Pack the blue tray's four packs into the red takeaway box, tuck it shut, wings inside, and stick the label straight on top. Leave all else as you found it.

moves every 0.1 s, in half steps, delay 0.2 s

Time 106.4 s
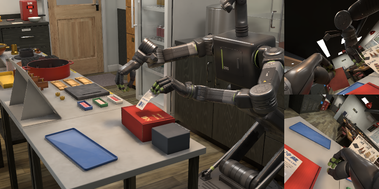C518 R477627662491599496410490457005t515537624i521557626m504556625r487557621l473559609e514611749 L510625643408537486535593515000t515457622i522449626m504447625r488454619l473451609e617619598

L502498500
hold
hold
L502500500
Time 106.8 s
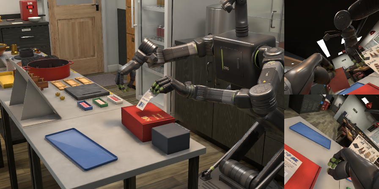C518 R477627662491599496410490457005t515537624i521557626m504556625r487557621l473559609e514611749 L510625643408537486535593515000t515457622i522449626m504447625r488454619l473451609e617619598

hold
hold
hold
Rt500495500i500505500m500506500r500505500l500505500 L500518502498502500500t505470484m501512493
R504498496t500492500i500508500m500509500r500508500l500507500 L500540502498504500500
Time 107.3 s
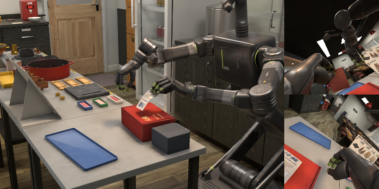C518 R477627662491599496410490457005t515537624i521557626m504556625r487557621l473559609e514611749 L510625643408537486535593515000t515457622i522449626m504447625r488454619l473451609e617619598

R516504470l500507500 L500554504500506500500e502524506
R527510440 L504550504e502522506
R537512413 L508544504e502520506
R541510403 L512536506
